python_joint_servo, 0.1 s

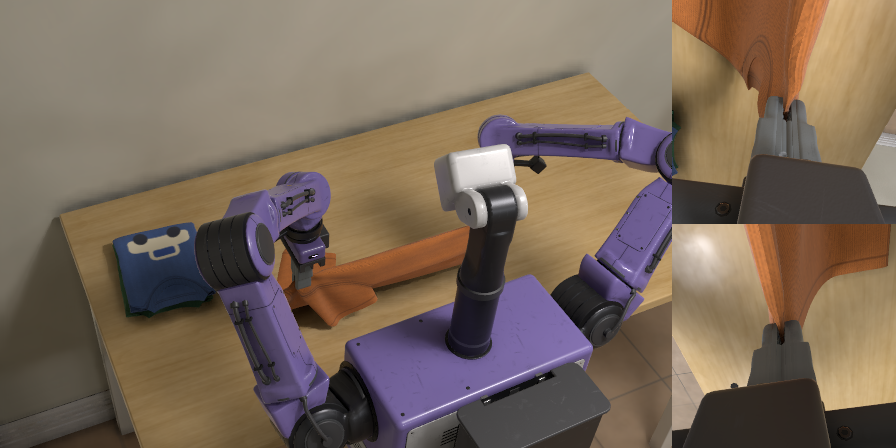R joints 170 46 14 122 -28 -82 -31, 409 -288 170, 0 0 -100, 100 -2 0, 3. L joints 158 14 34 115 -10 -67 -27, 418 100 172, 0 0 -100, -100 2 0, 4. Torso joints 669. Base. Camera -642 590 1466, 63 -33 -70, -44 -90 3
right.servo_j([2.964, 0.801, 0.251, 2.133, -0.486, -1.424, -0.544])
right.gripper.move(0.003)
left.servo_j([2.756, 0.242, 0.598, 1.998, -0.175, -1.172, -0.479])
left.gripper.move(0.004)
torso.move(0.669)
base.move(0.000, 0.000, 0.000)

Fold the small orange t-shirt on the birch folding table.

right.servo_j([2.992, 0.946, 0.375, 2.130, -0.441, -1.679, -0.373])
right.gripper.move(0.001)
left.servo_j([2.833, 0.285, 0.632, 2.002, -0.107, -1.288, -0.437])
left.gripper.move(0.001)
